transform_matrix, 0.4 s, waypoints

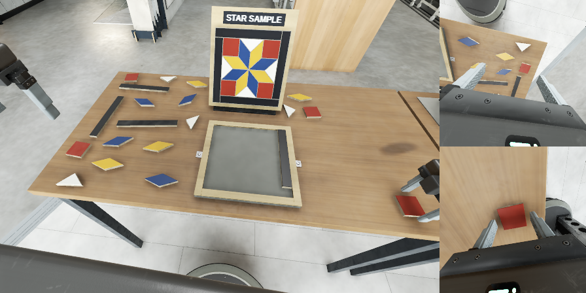R 395 -465 28, 0 0 -100, -100 -8 0, 70. L 364 432 262, 0 0 -100, 0 100 0, 110. Base. Head 8 52. Camera 125 11 522, 61 9 -79, 14 -99 0
right matrix: 0.080 -0.997 0.000 0.395 -0.997 -0.080 -0.003 -0.465 0.003 0.000 -1.000 0.028; gripper: 0.070
left matrix: -1.000 -0.001 0.000 0.364 -0.001 1.000 0.000 0.432 0.000 0.000 -1.000 0.262; gripper: 0.110
base: 0.000 0.000 0.000
head: 0.140 0.907

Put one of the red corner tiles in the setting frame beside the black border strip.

right matrix: 0.071 -0.997 0.001 0.395 -0.997 -0.071 -0.003 -0.465 0.003 -0.001 -1.000 0.018
